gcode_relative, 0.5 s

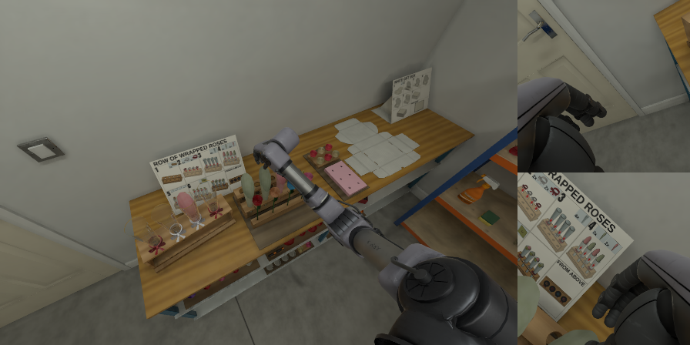R 563 -471 305, -2 0 -100, 97 -22 -2, 23, tips 15 28 124, 22 66 126, 5 65 125, -11 40 66, -27 38 59. L 476 359 253, 0 0 -100, -100 0 0, 96, tips 15 12 123, 26 -105 124, 5 -106 125, -16 -106 122, -40 -102 103. Base. Head -48 52. Camera 210 -56 944, 41 -46 -79, -74 -67 0

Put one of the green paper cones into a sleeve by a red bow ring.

T1 G91 G1 X0.2 Y-0.3 Z-13.2 A0.0 B0.0 C0.0 S22.9
